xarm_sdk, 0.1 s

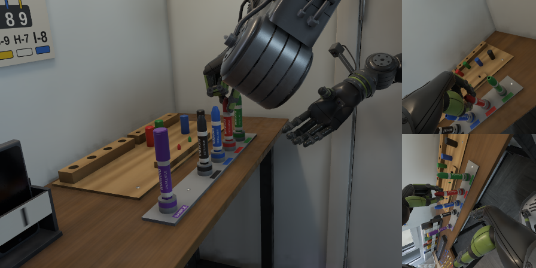R 232 113 840, -6 100 8, 61 10 -79, 96, tips 15 -12 123, 21 106 124, 4 106 125, -13 107 122, -28 104 102. L 386 178 850, -1 0 -100, -97 -23 0, 0, tips 5 -36 124, 25 -55 125, 7 -44 71, -9 -41 62, -21 -40 56. Camera -161 775 1045, 70 -65 -30, -70 -71 -6
right.set_servo_cartesian([232.4, 113.2, 840.4, -84.4, -37.7, 0.0])
right.set_gripper_position(850)
right.move_thumb(15.0, -12.0, 123.1)
right.move_index(21.1, 105.7, 124.2)
right.move_middle(4.0, 106.2, 125.3)
right.move_ring(-12.5, 106.7, 121.6)
right.move_little(-28.1, 104.4, 102.2)
left.set_servo_cartesian([385.6, 178.0, 850.4, 179.8, 0.3, -76.5])
left.set_gripper_position(0)
left.move_thumb(5.4, -36.1, 124.3)
left.move_index(25.4, -54.8, 125.5)
left.move_middle(6.7, -43.9, 70.6)
left.move_ring(-9.3, -40.9, 62.4)
left.move_little(-21.1, -40.4, 56.0)

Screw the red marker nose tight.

right.move_thumb(14.9, -11.9, 123.1)
left.set_servo_cartesian([385.7, 178.2, 850.1, 179.8, 0.3, -76.5])
left.move_thumb(0.4, -34.1, 124.3)
left.move_index(29.4, -56.8, 125.5)
left.move_middle(6.7, -43.8, 70.7)
left.move_ring(-9.3, -40.9, 62.5)
left.move_little(-20.7, -40.4, 55.2)
